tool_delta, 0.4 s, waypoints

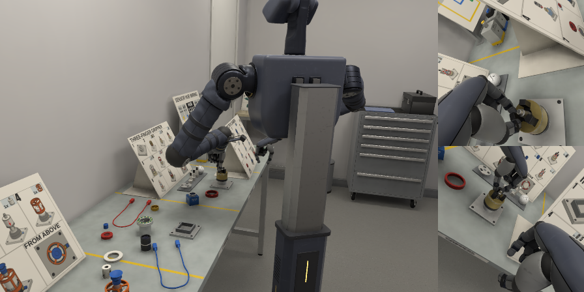R 230 506 1601, 0 100 1, -95 -1 30, 16, tips 15 25 124, 15 69 126, 7 43 74, -10 40 66, -21 39 60. L 12 543 1578, 0 100 -1, 28 -1 -96, 1, tips 15 -36 124, 16 -58 125, 6 -45 63, -10 -43 56, -22 -41 51. Base. Camera 632, 1 26 96, 100 -2 0

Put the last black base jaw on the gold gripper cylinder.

R500500500t500501500i500499499m500500500r500500500l501500499 L500500499500500500504t500503500i499497500m500500500r500501500l501501501 B500500500
